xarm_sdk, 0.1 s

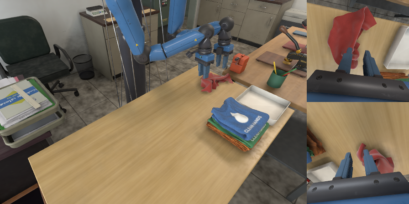R 369 117 125, 16 1 -99, -95 26 -15, 30. L 376 282 126, 16 0 -99, 99 0 16, 30. Base. Camera 801 -631 650, -56 50 -66, 66 75 0
right.set_servo_cartesian([369.3, 117.4, 124.6, -171.3, 2.7, -104.6])
right.set_gripper_position(272)
left.set_servo_cartesian([375.7, 282.2, 125.6, 170.7, 0.0, 90.0])
left.set_gripper_position(268)
base.move(0.0, 0.0, 0.0)

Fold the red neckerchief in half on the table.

right.set_servo_cartesian([369.4, 117.5, 124.4, -171.3, 2.8, -104.6])
right.set_gripper_position(317)
left.set_servo_cartesian([375.8, 282.1, 125.8, 170.7, 0.0, 90.0])
